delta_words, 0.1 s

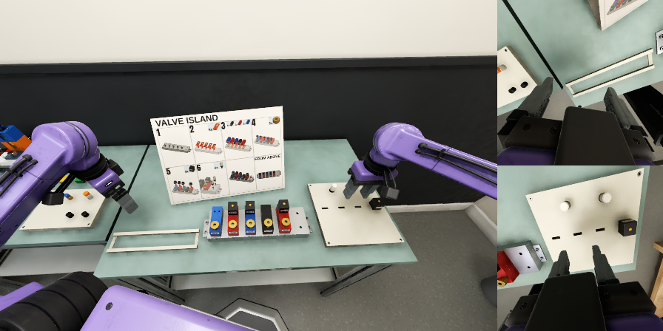R 326 489 320, 0 100 0, 100 0 4, 42. L -359 460 282, 0 100 0, 84 0 -54, 92. Base. Head 14 49. Camera 608, 0 75 66, 100 0 0

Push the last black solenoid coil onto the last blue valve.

R right 55 down 8 away 7 tipaway 0 L right 0
